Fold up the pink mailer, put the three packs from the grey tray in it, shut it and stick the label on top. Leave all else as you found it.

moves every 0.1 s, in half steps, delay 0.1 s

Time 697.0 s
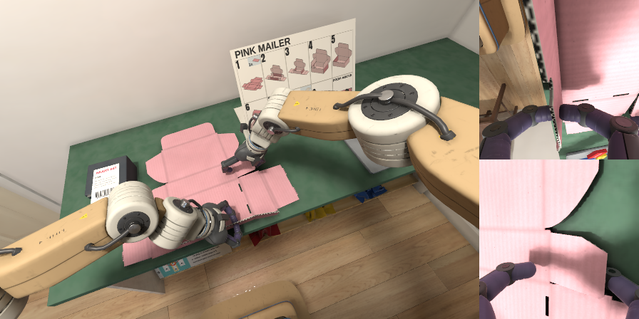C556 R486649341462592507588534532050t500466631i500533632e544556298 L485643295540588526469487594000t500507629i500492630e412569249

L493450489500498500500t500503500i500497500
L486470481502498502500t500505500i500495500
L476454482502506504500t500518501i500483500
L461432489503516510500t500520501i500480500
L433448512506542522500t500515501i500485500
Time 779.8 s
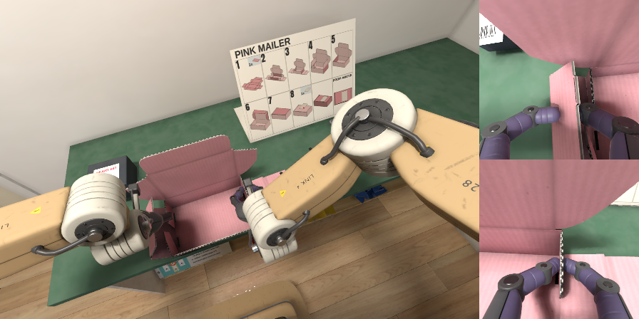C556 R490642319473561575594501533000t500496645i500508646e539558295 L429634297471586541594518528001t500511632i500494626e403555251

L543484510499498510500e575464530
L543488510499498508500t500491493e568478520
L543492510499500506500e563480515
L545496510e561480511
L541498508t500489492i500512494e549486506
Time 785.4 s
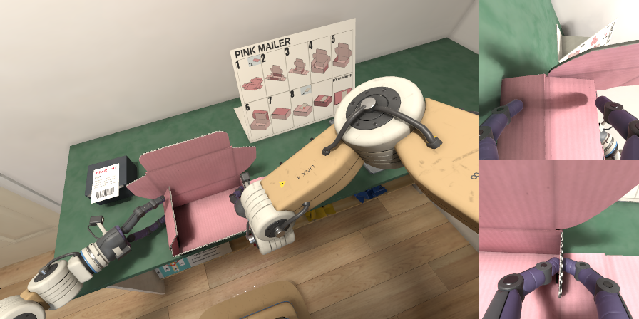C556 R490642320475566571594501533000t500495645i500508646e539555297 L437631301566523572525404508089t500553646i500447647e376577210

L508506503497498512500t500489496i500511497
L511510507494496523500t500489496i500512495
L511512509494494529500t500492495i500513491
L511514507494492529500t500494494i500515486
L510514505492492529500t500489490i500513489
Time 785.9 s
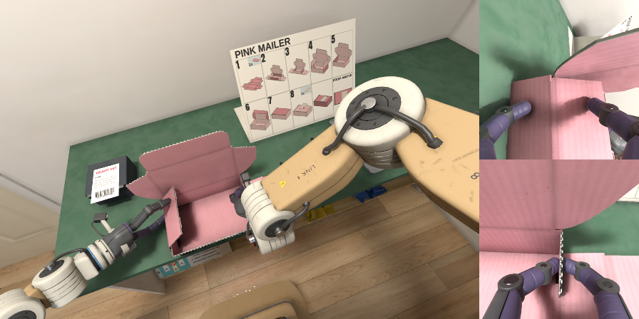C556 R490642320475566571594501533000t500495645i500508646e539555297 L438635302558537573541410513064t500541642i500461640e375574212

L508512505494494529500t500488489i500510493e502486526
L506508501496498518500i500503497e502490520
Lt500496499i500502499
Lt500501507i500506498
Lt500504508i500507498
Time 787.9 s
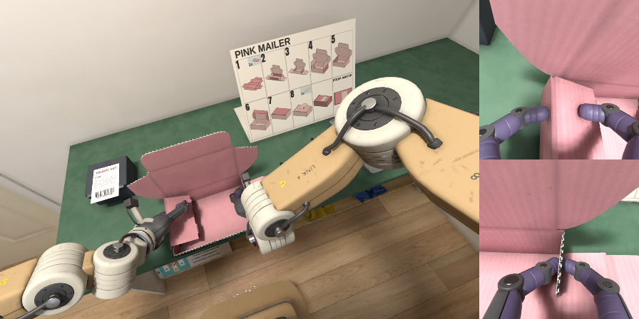C556 R490642320475566571594501533000t500495645i500508646e539555297 L440638304500571570591471530033t500530629i500481628e385569233

L508536499492500543500t500500502i500501502
L506546495491500539500t500501503i500501501
L503546492492500527500i500502501
R500498500500500500500 L500498500500500498500
L498498498502502496500t500503509
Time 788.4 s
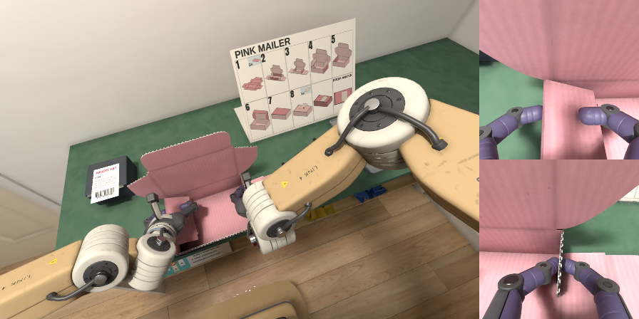C556 R490642320475566571594501533000t500495646i500507646e539554297 L441639306481571568595495532035t500528622i500477630e398575239

L498502502502500504500
R502500498
hold
Rt500521488i500468478
Rt500508496i500486493 L502510500
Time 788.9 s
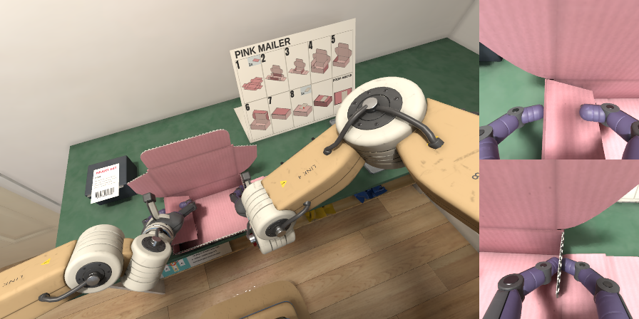C556 R490642320475566571595501533000t500495646i500507646e539555297 L441638306483570569595492532036t500530628i500477631e397574238

R502498496t500499500i500501500 L502514500i500503499
R505480486t500497500i500503500 Lt500502503
R512458473498500500500t500495500i500504500 L500512498
R523444468486508505500t500483500i500515500e525492512
R538442473473518512500t500473500i500527500e534460521
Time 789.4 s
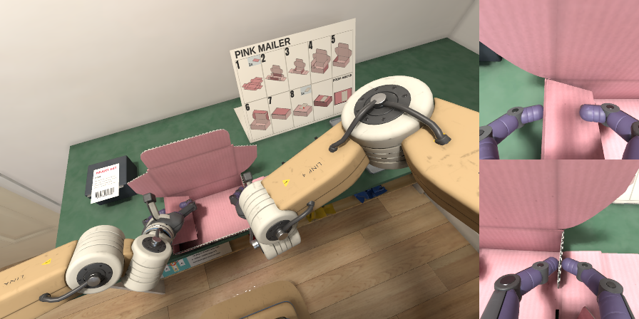C556 R492635315474569568595505531010t500487646i500513646e543554298 L441639306483570569595492532037t500530627i500477631e397574239

R553454487456532522500t500469500i500535500e575438532
R564468498436542530500t500463500i500538500e635438530
R566478500429544532500t500462500i500539500e666462516
R564480500429542534500t500464496i500540493
R551486504427542536500t500463486i500540485
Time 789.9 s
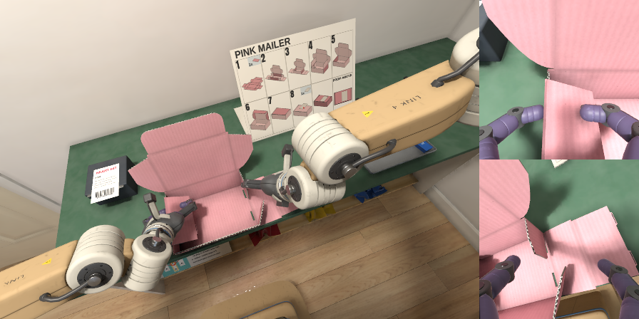C556 R508627313472590533592535484120t500432646i500569647e576543303 L441639306483570569595492532037t500530627i500477631e397574239

R535492507425544537500t500467480i500534481
R517502511427544536500i500522486
R503512512427546536500t500489491
R493520515427544536500
R487524517429544536500
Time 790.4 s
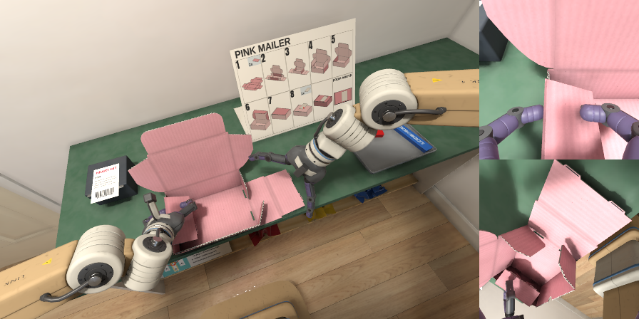C556 R512629314448585492564533431126t500399628i500601629e593547297 L441639306483570569595492532037t500530627i500477631e397574239

R483528516429544536500t500499499
R483530514433544536500
R491518509458528524500
R498506502485510509500
R498500498
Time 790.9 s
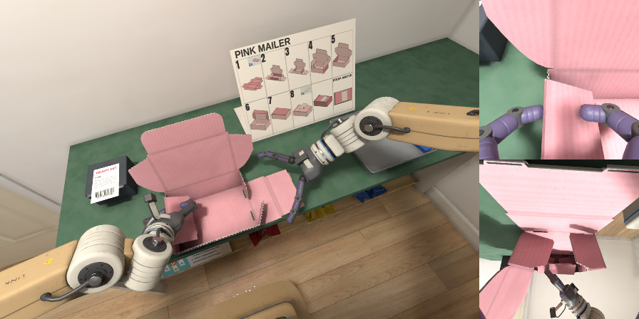C556 R508635317422558475531500405126t500398626i500602629e590562294 L441639306483570569595492532037t500530627i500477631e397574239

Li500504499
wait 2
R498498498
R494498501
R492498501
hold
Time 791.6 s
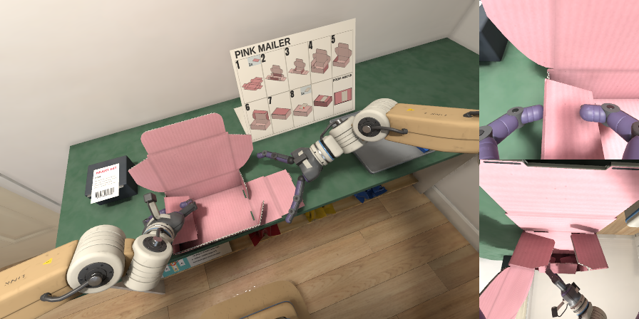C556 R507635318422557475531500405126t500398626i500602629e590563294 L441639306483570569595492532037t500530627i500477631e397574239

hold
R496498496
R479506490
R458514484
R450518480500502502500
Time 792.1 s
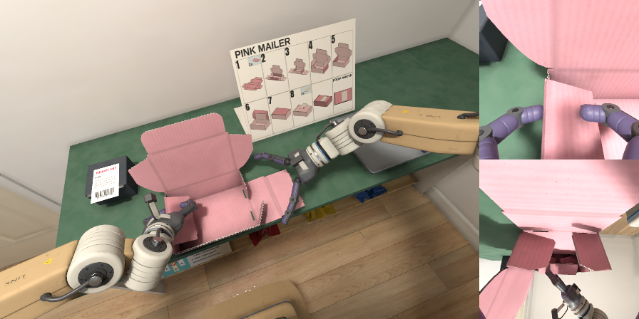C556 R504636317422557475531500405126t500398626i500602629e588564294 L441639306483570569595492532037t500530627i500477631e397574239

R452520480
R462518483
R471514488
R475514490
R477514490
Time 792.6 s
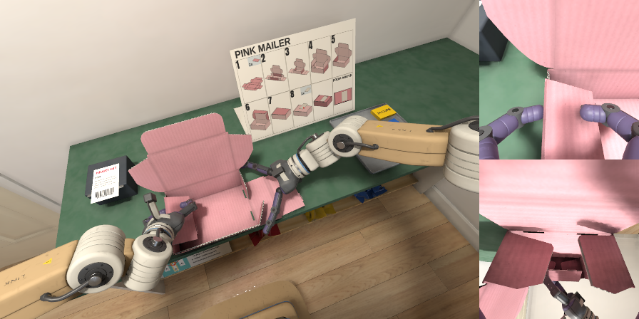C556 R493642313421556475530500405126t500398626i500602629e581569294 L441639306483570569595492532037t500530627i500477631e397574239

R485506493
R496500496
hold
hold
Rt500506505i500493504
Rt500512510i500487508
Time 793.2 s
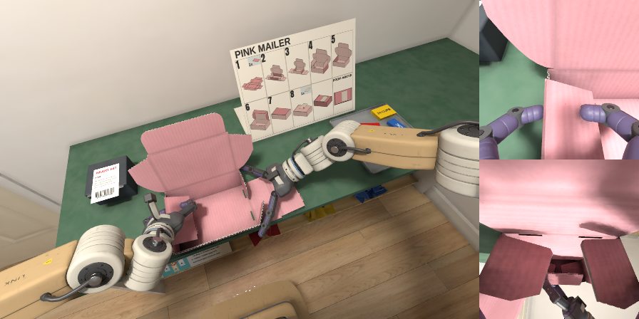C556 R491643312421557475530501405126t500399627i500600630e578571294 L441639306483570569595492532037t500530627i500477631e397574239

Rt500512510i500487509
Rt500512509i500488508
Rt500505504i500501499
Rt500508504i500487506
Rt500518508i500469512
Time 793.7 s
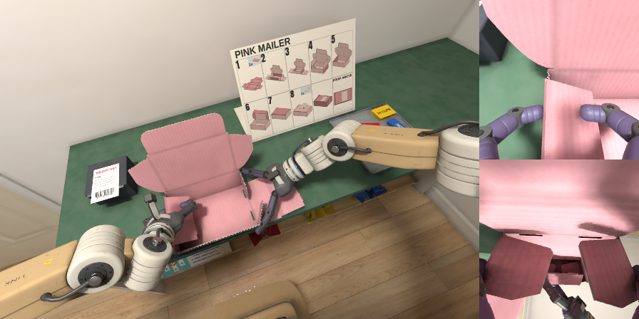C556 R491643312421557476530501405126t500410636i500592635e579571294 L441639306483570569595492532037t500530627i500477631e397574239

R498498496t500527510i500454514
hold
Rt500523508i500456511 L502506498
L502502498
L502502498
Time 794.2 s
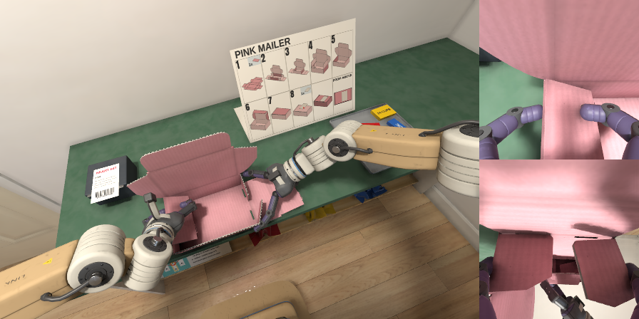C556 R491643312421556475531501405126t500420641i500583639e579571294 L441639306482570569595493532038t500531628i500476631e397574239

Lt500500501
Rt500532509i500455508 Lt500499500i500506498
Rt500524508i500467509 Lt500496499i500510496
Rt500516507i500479508 Lt500495499i500511496
Rt500511505i500483507 Lt500495499i500512496
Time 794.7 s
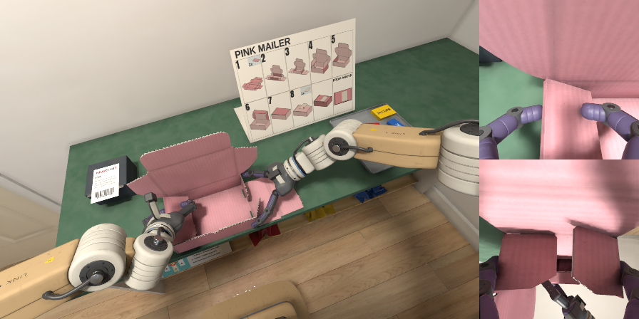C556 R491643313421556476530501405126t500424645i500575644e579571294 L440639306482570569595494532038t500531630i500477631e397574239

Rt500508504i500487506 Lt500495499i500512496
Rt500507503i500489505 Li500513495
Rt500509504i500486505 Lt500498499i500510496
Rt500509504i500487505 Lt500501500i500508497
Rt500508503 L506500497t500502500i500506498
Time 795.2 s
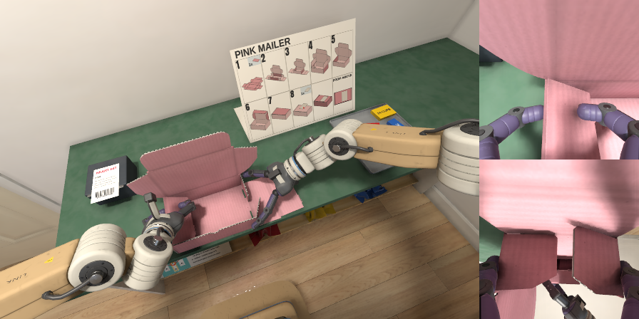C556 R491643313421557476530501405126t500422645i500577645e579571294 L440639306481570569595494532033t500528629i500478631e397574239

Rt500509504i500487505 L502508496498502496500t500503501i500504499
Rt500510504i500486505 L500516496
Rt500511504i500484505 L498522496498502500500t500502501i500503499
L500524496499502506500i500502500
L500522496499502512500t500499500i500504499
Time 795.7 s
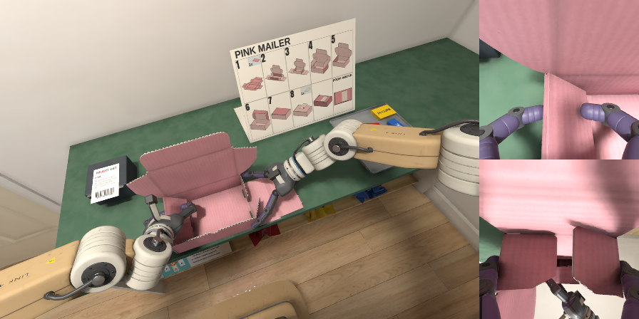C556 R491643313421556476530501405126t500423645i500577645e579571293 L440643306482571568595494531037t500531630i500478630e397573239

Rt500513504i500481506 L502518496499500514500t500495499i500509497
Rt500516505i500475507 L502510496t500491497i500514494
Rt500518506i500473508 L502504496500500502500t500491497i500516493
Li500513496
Lt500499500i500509498
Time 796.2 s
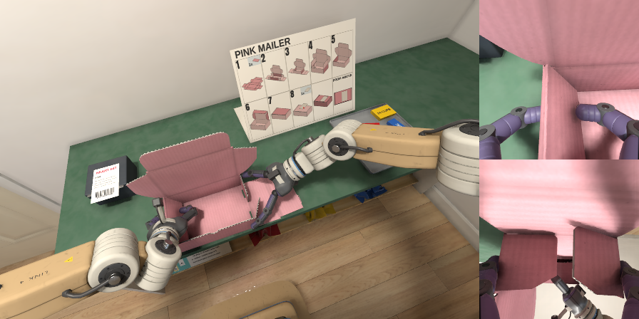C556 R491643313421556476530501405126t500424645i500576645e579571293 L439646306477570568595502530027t500525628i500482629e400574241

Rt500516505i500474507 Lt500502501i500505500
Rt500515505i500475507 Lt500503501i500504500
Rt500514505i500478507 L506502497t500503501i500503500
hold
Rt500513505i500480506 Li500503500
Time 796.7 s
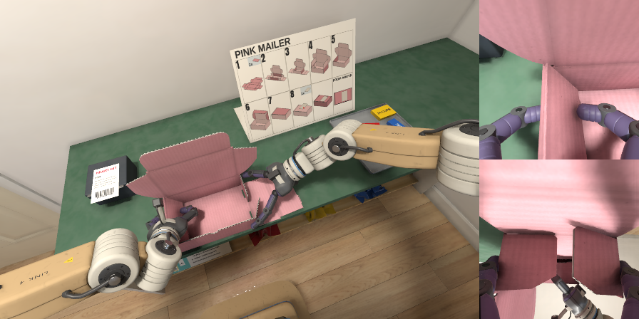C556 R491643312421556476530501405126t500423645i500576645e579571294 L439646306477570568595502530031t500528629i500480631e400574241

Ri500480506 Lt500501501
Rt500512504i500481506 Li500503500
Rt500512504i500482506 L500500500502502498500t500497499i500508497
L494498501509506493500t500491496i500517492
Rt500512505i500481506 L490496501511506491500t500485493i500525485
